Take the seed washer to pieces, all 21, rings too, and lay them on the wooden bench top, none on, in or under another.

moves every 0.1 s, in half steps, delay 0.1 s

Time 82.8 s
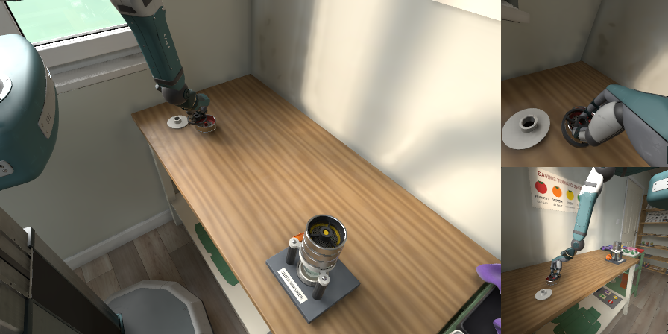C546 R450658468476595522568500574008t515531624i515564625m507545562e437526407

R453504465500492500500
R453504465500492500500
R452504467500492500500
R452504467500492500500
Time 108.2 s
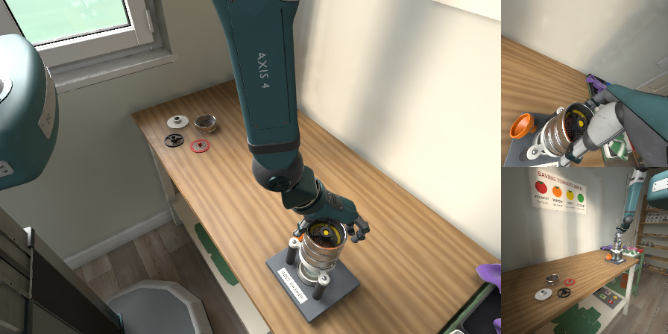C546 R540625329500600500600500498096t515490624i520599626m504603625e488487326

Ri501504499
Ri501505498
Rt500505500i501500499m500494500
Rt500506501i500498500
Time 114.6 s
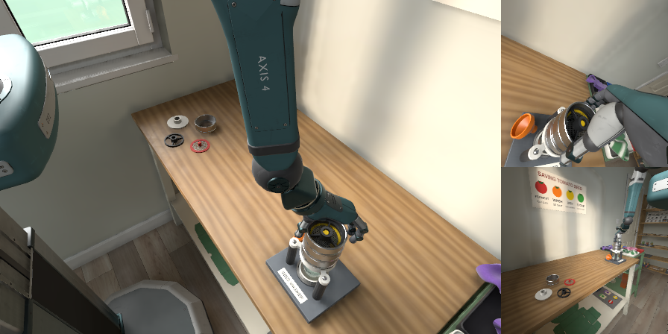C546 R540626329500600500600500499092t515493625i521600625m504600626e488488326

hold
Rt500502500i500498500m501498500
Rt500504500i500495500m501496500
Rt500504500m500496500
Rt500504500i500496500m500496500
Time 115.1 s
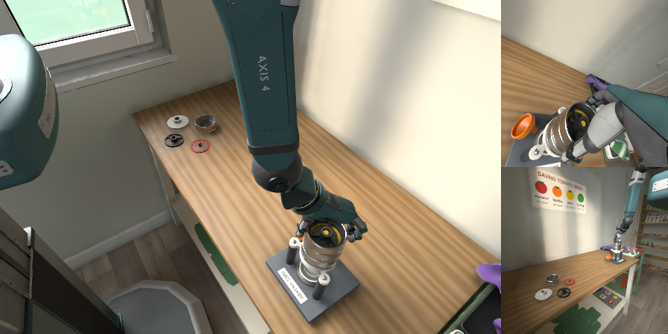C546 R540626329500600500600500499084t515497625i521595626m504597626e488488326

Rt500504500i500496500m500496500
Rt500504500i500496500m500495500
Rt500504500i500501500m500495500
Rt500501500i500499500m500500499
Rt500508501i500494501m500498500
Rt500515501i500489501m500496500
Rt501519500i500487500m500493500
hold
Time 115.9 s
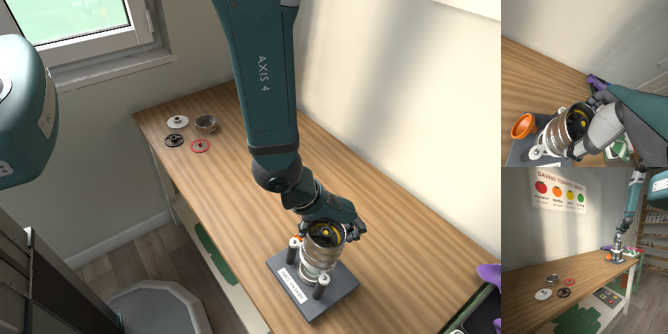C546 R540626329500600500600500499076t515501625i521592626m504593625e488488326

Rt501519500
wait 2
R500498500
R500496500
R500494500
R500492500
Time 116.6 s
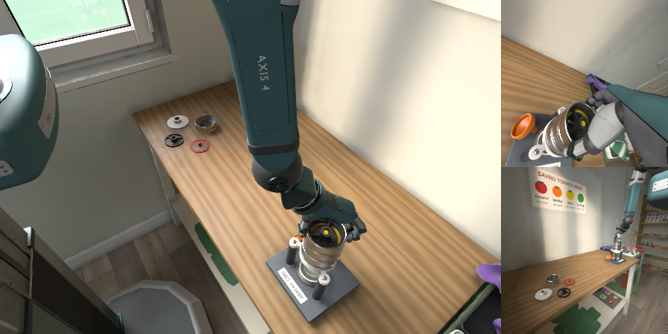C546 R540626329500600500600500499075t515502625i521592625m504592625e488488326

R500492500
R500492500
R500492500
hold
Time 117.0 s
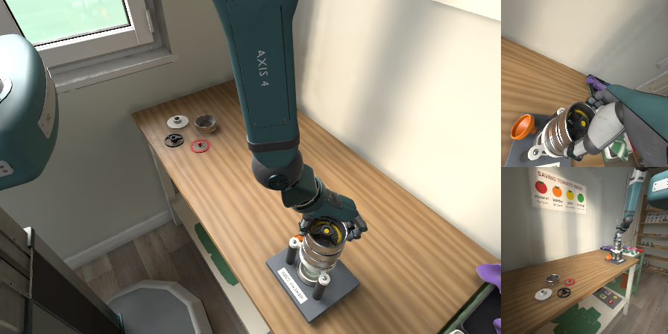C546 R540625329500600500600500499075t515502625i521592625m504592625e488487326

hold
hold
R500486500
R500472504500498500500
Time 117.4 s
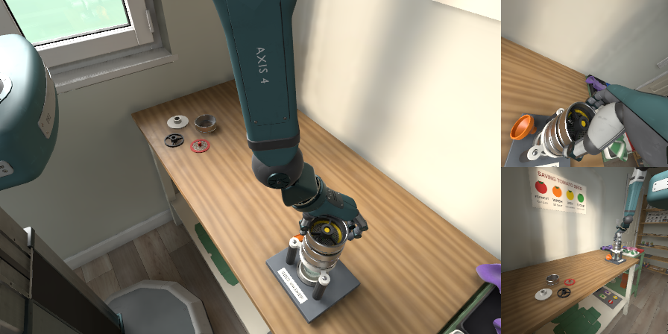C546 R540624329500600500600500499075t515502625i521592625m504592625e487486326

R498462517500496500500
R497462535500492500500
R497474560500486500500
R496490582500482500500
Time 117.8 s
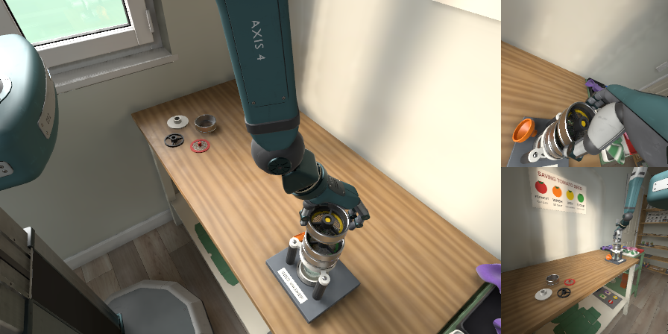C546 R539617333500600500600500501075t515502625i521592625m504592625e485481328

R497500594500480500500
R495502597500480500500
R492504598500480500500
R489506596500480500500
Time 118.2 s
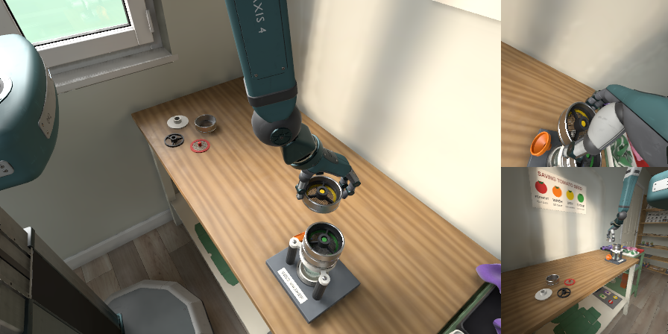C546 R539616350500600500599500515075t515502625i521592625m504592625e483480338

R481508594500480500500
R474510595500480500500
R465514595500480500500
R459518592500480500500
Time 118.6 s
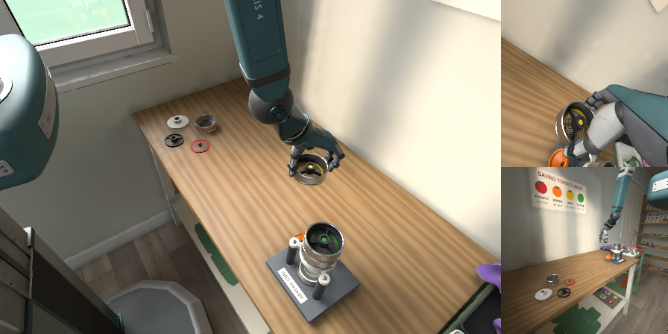C546 R536618369500600500596500530074t515502625i522592625m504591625e482482349

R456518590502480501500
R454520589502480501500
R453520586500480500500
R454518584500480500500
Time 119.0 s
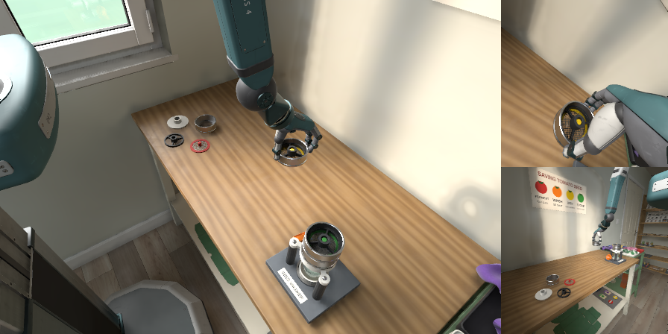C546 R527622387500600500590500543074t515502625i522592625m504590625e479485360

R452518583500480500500
R451520582500480500500i498487501m501497500
R451520582500480500500
R450518584502480501500
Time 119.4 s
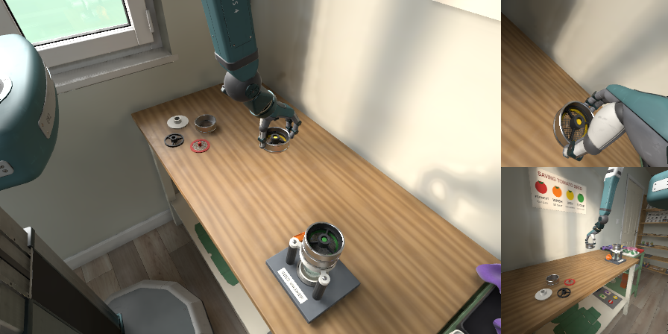C546 R518626404500600499583500556074t515502625i521592625m504590625e475489371

R451518582503482499500
R450522580502482501500
R449522581500480500500
R446520582500480500500
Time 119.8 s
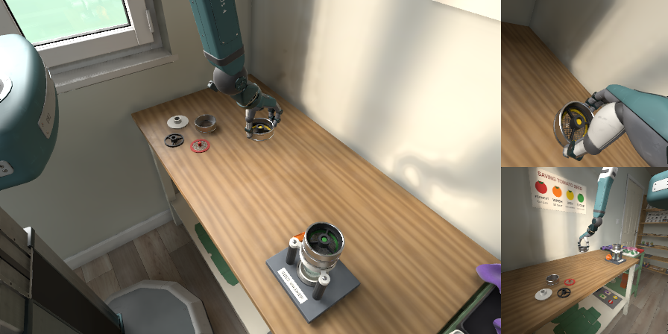C546 R508631421500600500574500567074t515503625i521592626m504590625e470494381

R449518581503482499500
R452518581502482501500
R448518579500482500500
R442518573500482500500
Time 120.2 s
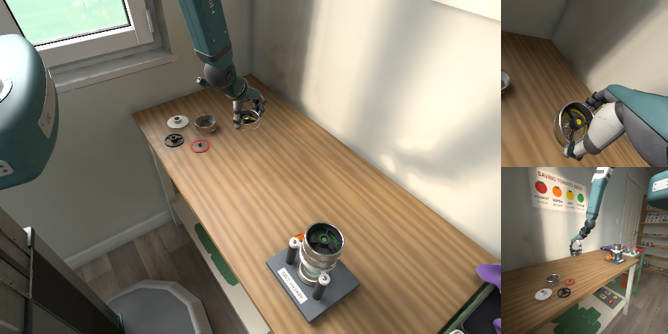C546 R499635437500600500565500576074t515503625i521592626m504590625e463500390

R433518568502482501500
R425518562502482501500
R419516554502482501500
R413516546500482500500
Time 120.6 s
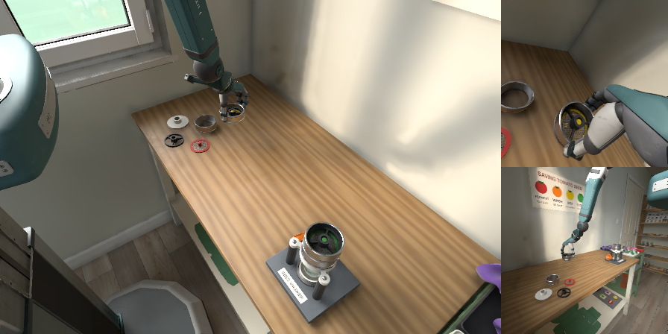C546 R486639452500600500554500584074t515503625i521592626m504590625e455505397

R413514544500482500500
R413516544500482500500
R413516544502482501500
R413516544502482501500
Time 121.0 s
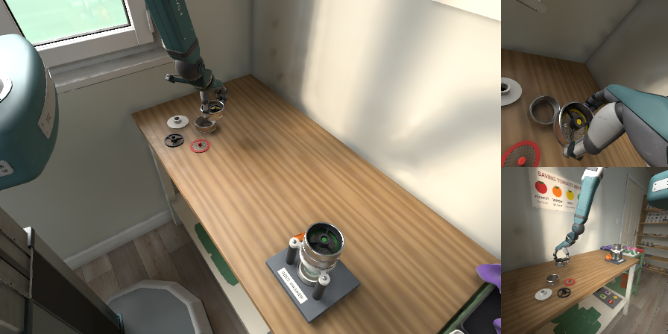C546 R466643462500600499541501591074t515503625i521592626m504590625e443509404

R413516544500482500500
R413518544500482500500
R414516545502482501500
R416518545502482501500
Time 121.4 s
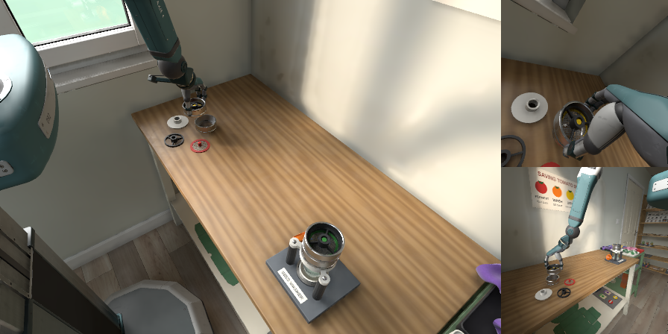C546 R451646470500600499530501595074t515503625i521592626m504590625e435513408

R417522544500484500500
R423532538500484500500
R447542526
R474550513502496501500
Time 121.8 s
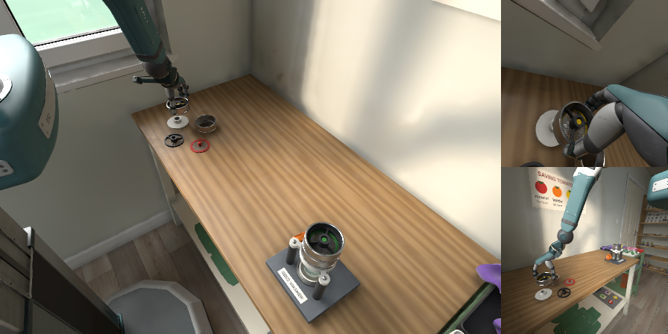C546 R435651479500600499519501598074t515503625i521592626m504590625e425520411

R492544502
R496532498
R499514497
R500504500
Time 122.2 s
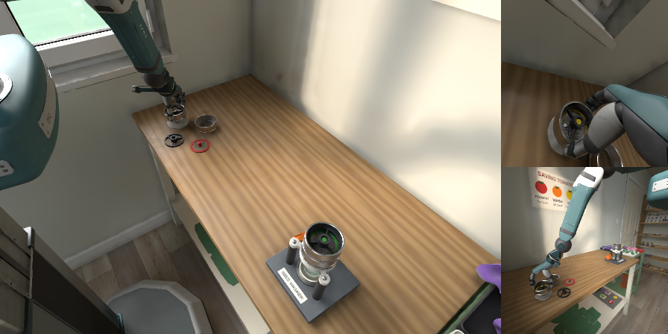C546 R431660481500600500517501599074t515503625i521592626m504590625e423530410

hold
hold
Rt501521500i499484500m500495500
R501502498t501525499i499482500m500494500
R501504498t501526499i499481500
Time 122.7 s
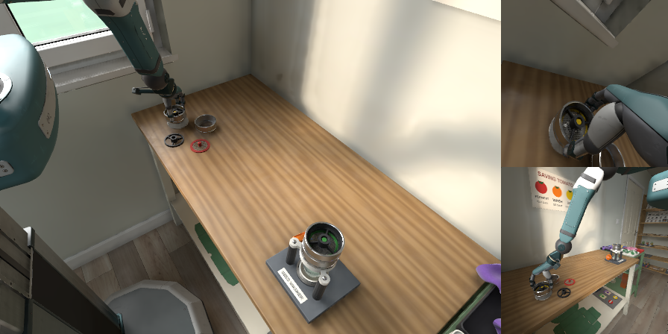C546 R431661481500600500517500599073t515503625i521592626m504590626e423531410

R500506500t502527498i499480499m501493499
R499506502
R499506502
R500506500
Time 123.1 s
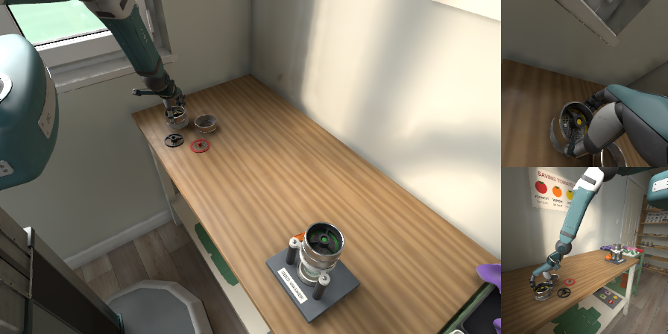C546 R431662481500600500517500599073t515503625i521592625m504590625e423532410

R498506499
R498506499
R498508499
R500512500
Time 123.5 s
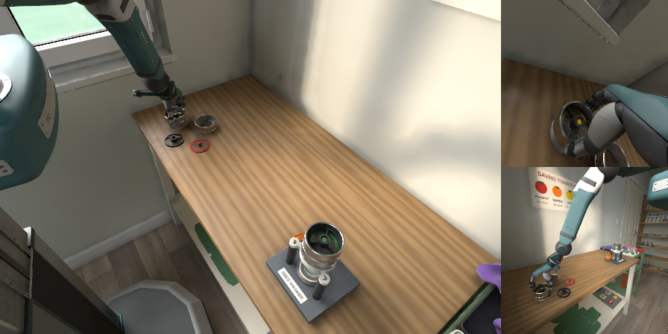C546 R431663481500600500517500599073t515503625i521592625m504590625e423534410

R500514500
R502508501
R501508498
R502510496
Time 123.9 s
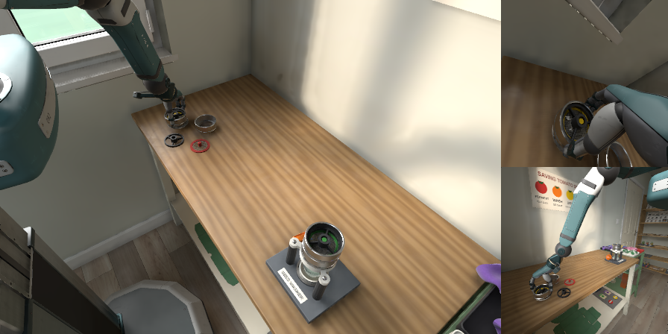C546 R431665481500600500517500599073t515503625i521592625m504589625e423536410

R502514496
R502516496
R500500500500500500500
R501498498
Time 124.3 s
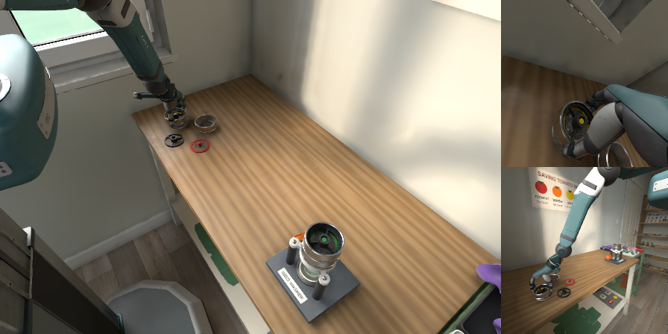C546 R431665481500600501517499599073t515502625i521591625m504589625e423537409

hold
R501500498
hold
hold
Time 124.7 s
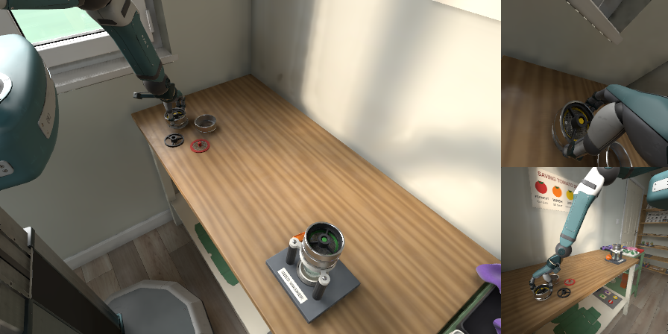C546 R431665481500600501517499599073t515502625i521591625m504589625e423536410

R501500498t500519500i500487501m500496500
Rt500506500i500496500m500499500
Rt500499500i500501500m500501500
Rt500496500i500503500m500503500
Rt500495500i500505500m500506500
Rt500493500i500507500m500509500
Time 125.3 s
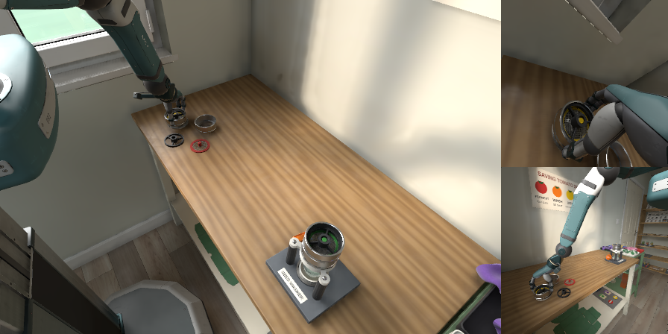C546 R431665481500600501517499599078t515500624i521594625m504591625e423536410

Rt500496500i500504500
Rm500503500
R498502499
R496504500498498499500
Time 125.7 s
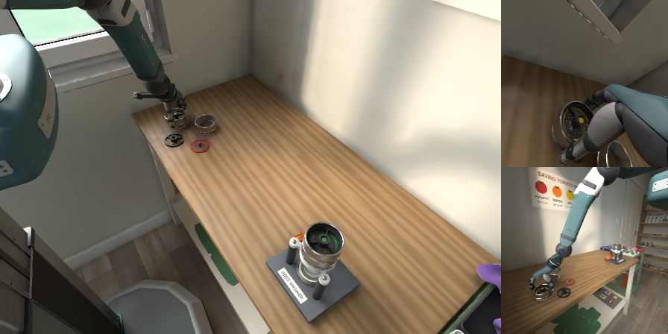C546 R431665481500600501517499599091t515494624i521600625m504600625e423536410

R493506501
R492506502500498500500
R492506502
R495502502
